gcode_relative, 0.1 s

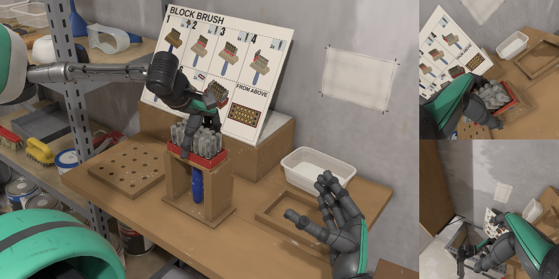R 472 -288 261, 1 89 46, 100 -1 1, 96, tips 15 -12 123, 21 106 124, 4 106 125, -13 107 122, -28 103 103. L 571 26 186, -5 5 -100, -100 1 5, 90, tips 15 6 124, 21 -99 126, 4 -99 126, -12 -100 122, -27 -98 106. Base. Camera -31 -494 692, 66 54 -53, 63 -78 -1

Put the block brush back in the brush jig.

T2 G91 G1 X-0.3 Y0.3 Z12.5
